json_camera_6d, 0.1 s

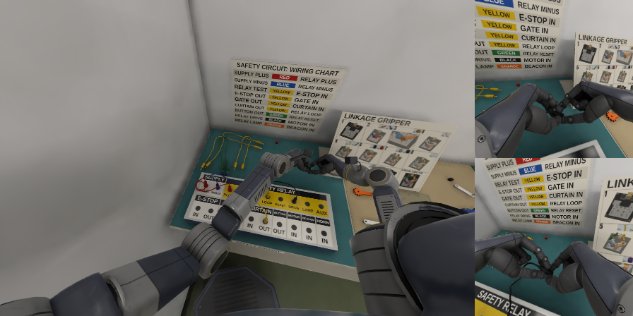R 305 46 711, -66 35 66, 20 -77 61, 3, tips 16 34 125, 16 58 126, 6 45 63, -10 43 56, -22 41 51. L 281 38 705, 68 53 50, -15 77 -62, 3, tips 15 -37 124, 25 -55 126, 6 -55 125, -10 -42 56, -22 -42 51. Base. Head -11 52. Camera 707, 0 -62 -78
{"right": {"position": [0.305, 0.046, 0.711], "rotation": [-0.722, -0.535, -0.439, 0.200, -0.768, 0.609], "gripper": 0.003, "thumb": [0.016, 0.034, 0.125], "index": [0.016, 0.058, 0.126], "middle": [0.006, 0.045, 0.063], "ring": [-0.010, 0.043, 0.056], "little": [-0.022, 0.041, 0.051]}, "left": {"position": [0.281, 0.038, 0.705], "rotation": [0.714, -0.344, -0.609, -0.153, 0.773, -0.616], "gripper": 0.003, "thumb": [0.015, -0.037, 0.124], "index": [0.025, -0.055, 0.126], "middle": [0.006, -0.055, 0.125], "ring": [-0.010, -0.042, 0.056], "little": [-0.022, -0.042, 0.051]}, "base": [0.000, 0.000, 0.000], "head": [-0.192, 0.899]}

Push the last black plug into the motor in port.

{"right": {"position": [0.305, 0.046, 0.711], "rotation": [-0.722, -0.535, -0.438, 0.200, -0.768, 0.609], "gripper": 0.005, "thumb": [0.016, 0.032, 0.125], "index": [0.016, 0.061, 0.126], "middle": [0.006, 0.045, 0.063], "ring": [-0.010, 0.043, 0.056], "little": [-0.021, 0.041, 0.051]}, "left": {"position": [0.281, 0.039, 0.705], "rotation": [0.715, -0.343, -0.609, -0.154, 0.773, -0.616], "gripper": 0.000, "thumb": [0.017, -0.053, 0.118], "index": [0.022, -0.045, 0.122], "middle": [0.006, -0.048, 0.121], "ring": [-0.010, -0.043, 0.056], "little": [-0.022, -0.041, 0.051]}, "base": [0.000, 0.000, 0.000], "head": [-0.190, 0.898]}
